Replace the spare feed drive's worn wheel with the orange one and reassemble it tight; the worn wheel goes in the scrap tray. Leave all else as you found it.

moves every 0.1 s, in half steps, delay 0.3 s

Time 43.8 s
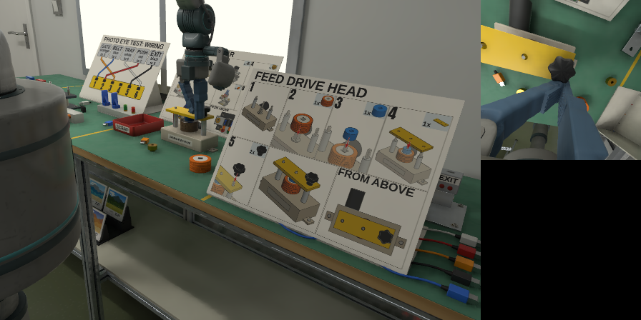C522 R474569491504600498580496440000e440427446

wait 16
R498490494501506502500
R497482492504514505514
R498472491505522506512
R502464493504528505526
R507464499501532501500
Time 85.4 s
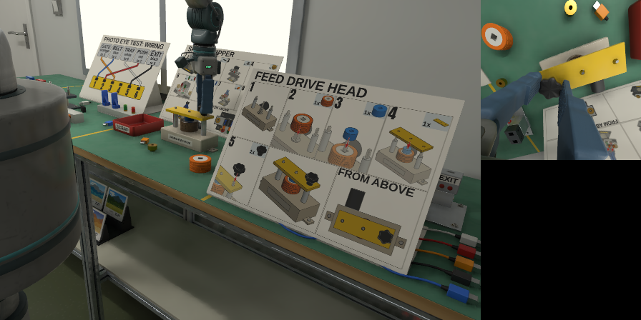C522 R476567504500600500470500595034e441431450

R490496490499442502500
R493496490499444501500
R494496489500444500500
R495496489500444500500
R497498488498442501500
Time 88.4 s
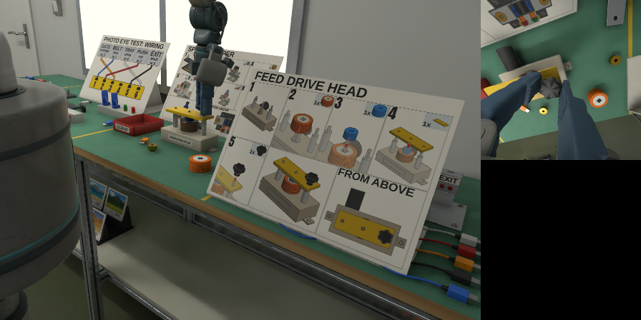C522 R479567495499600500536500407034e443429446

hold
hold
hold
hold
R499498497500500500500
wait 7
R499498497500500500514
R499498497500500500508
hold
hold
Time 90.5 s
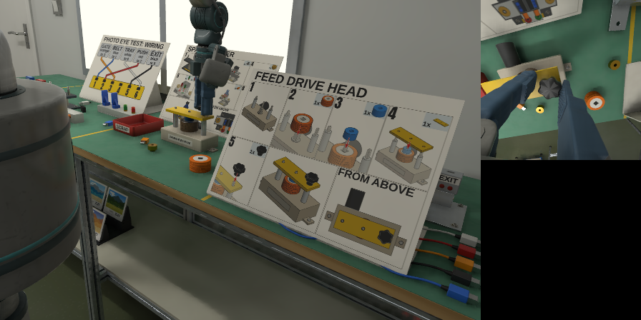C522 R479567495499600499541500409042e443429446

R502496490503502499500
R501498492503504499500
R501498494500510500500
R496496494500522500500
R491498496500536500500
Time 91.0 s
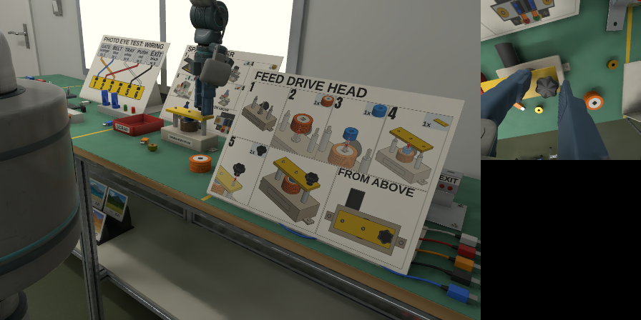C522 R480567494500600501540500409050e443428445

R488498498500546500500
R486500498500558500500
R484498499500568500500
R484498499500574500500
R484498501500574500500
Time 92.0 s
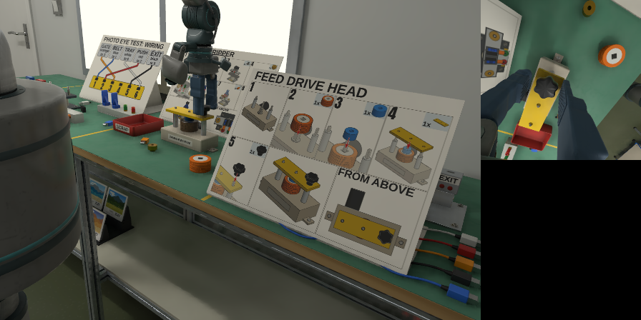C522 R474567494500600500446500416050e441427446

R492498511502572501500
R496498511502572501500
R497496512500574500500
R499496514500574500500
R499498514502572500500
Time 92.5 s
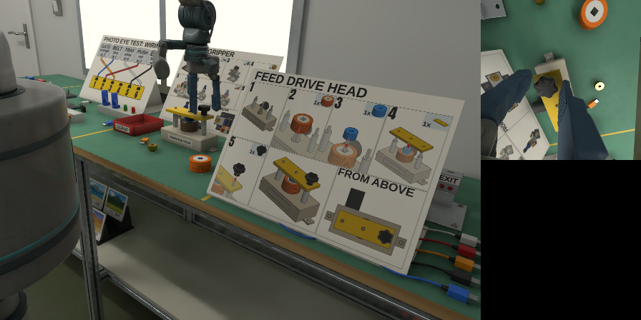C522 R472567498500600500405500470050e439427447

R503498512502572500500
R506498511500572500500
R508498510500572500500
R509498509502574499500
R510496508502574499500
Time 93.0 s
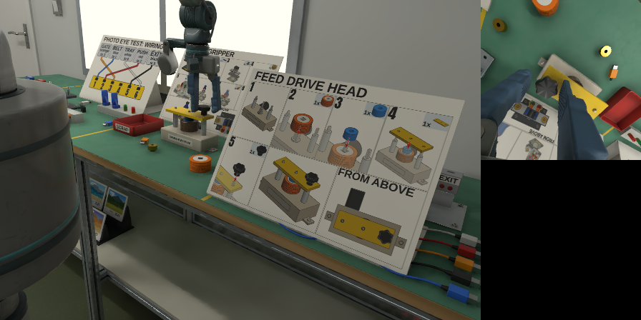C522 R472567501500600500405500531050e439429449

R511496509500572500500
R511496509502572501500
R513498506502572501500
R514496502501572498500
R515496500500574500500
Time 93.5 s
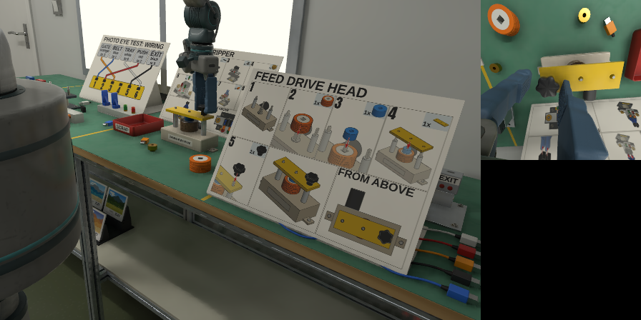C522 R474566504500600500446500584050e440431450

R514498498500574500500
R516498496500572500500
R513498494502572500500
R512498493502572499500
R511498489500572500500
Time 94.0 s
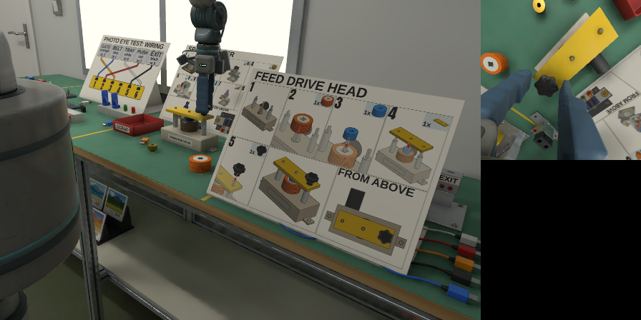C522 R479567505500600500519500598050e442433450

R509498488500574500500
R507498487500574500500
R508498486500572500500
R506498485500572500500
R504498484500570500500
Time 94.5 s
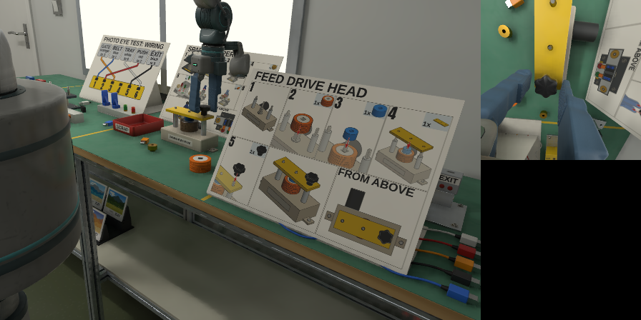C522 R482567503500600501577500563050e444433449

R501496485500562500500
R501496488500550500500
R499496490500538500500
R498498494500526500500
R498498496500512500500
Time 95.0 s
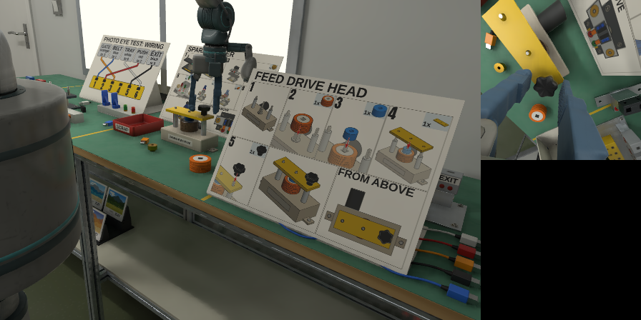C522 R484567500500600501600500505050e445432447

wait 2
R498498498500500500496
R494500499498500498500
R490502499498500498490
R488502499
R492500497
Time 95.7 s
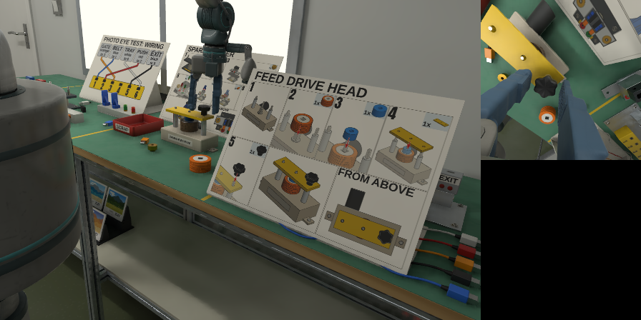C522 R483567499500600501599500489050e445431447

hold
hold
R498498498500500500493
hold
R498498498500500500492
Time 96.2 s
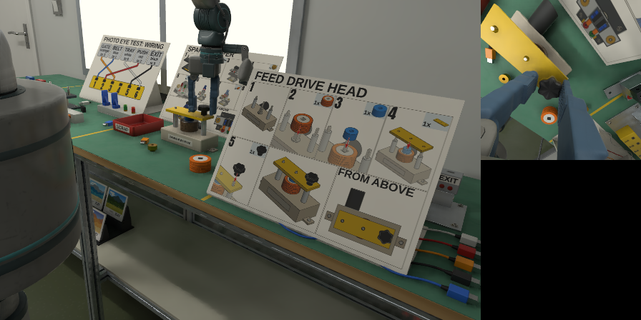C522 R482568499501600500599499489040e444431448

hold
hold
R500498498500500502504
hold
hold
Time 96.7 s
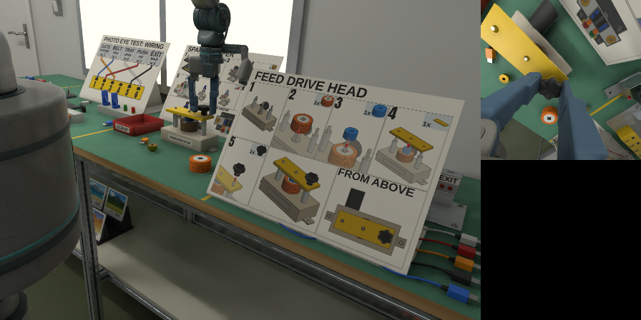C522 R482568499501600500599499489034e444431448

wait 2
R500496500500492500500
R498496502500482500500
R500496504500472500500
R500496506500464500500
R500496508500454502500
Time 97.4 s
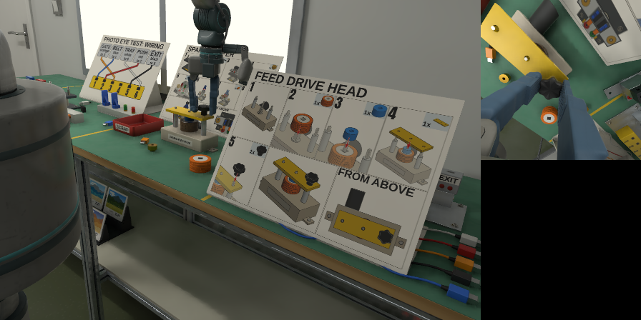C522 R482568499501600500600499491034e444431448

R497496508500446502500
R496498509500442500500
R495498509500442500500
R494498508499442502500
R493498508499442502500
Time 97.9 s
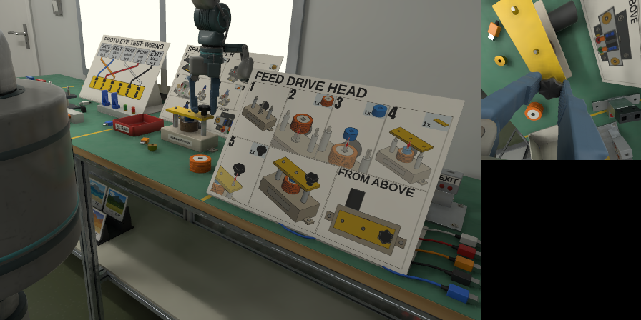C522 R482568500501600499596500529034e444432448

R491498506500442500500
R489496506501442501500
R488496505500442503500
R488494504500442500500
R489494504500442500500
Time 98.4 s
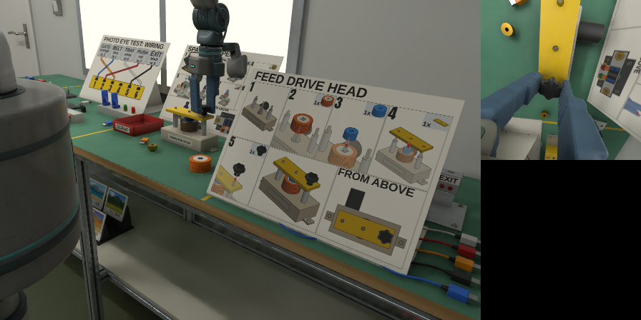C522 R480568502501600499567500574034e443433450

R488496503499442503500
R487496500499442502500
R485496499498442500500
R488496499500442500500
R488496498500442502500
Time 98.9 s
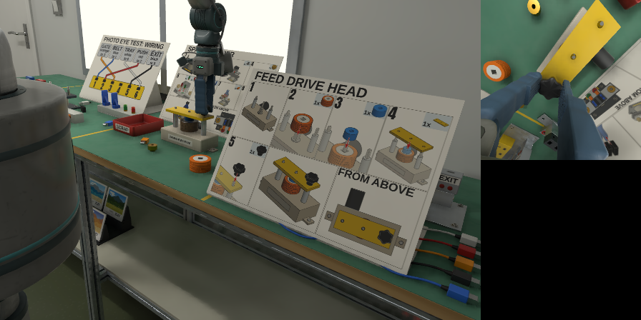C522 R479567504501600500524500597034e442432450

R488498496500444502500
R489498495499444502500
R490498492500442500500
R491498491500442500500
R491498492499444502500
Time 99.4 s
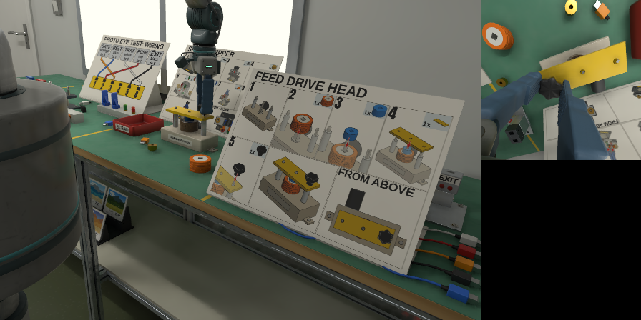C522 R476567504501600500465501594034e441432450

R492498491499444502500
R493498490499442501500
R494496489500442500500
R493496488500444500500
R494496487498444501500
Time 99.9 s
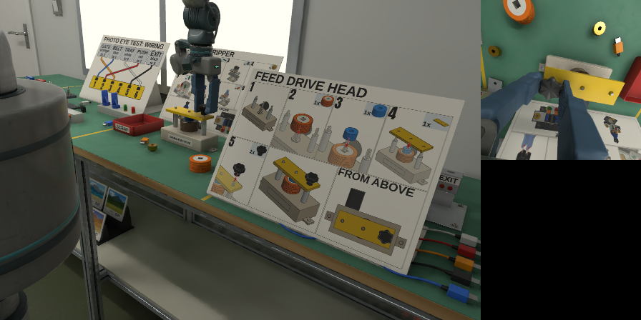C522 R474567502500600500421500562034e440430450

R495498487498444501500
R497498486498444500500
R498498486498442500500
R500498486498442500500
R501498486498444500500
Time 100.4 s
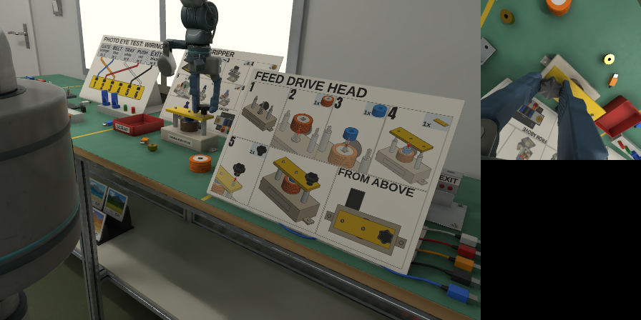C522 R473567500500600500401500512034e439429449

R503498486498444500500
R504496487497444501500
R505496489499444502500
R506496490500442500500
R507496490498442499500
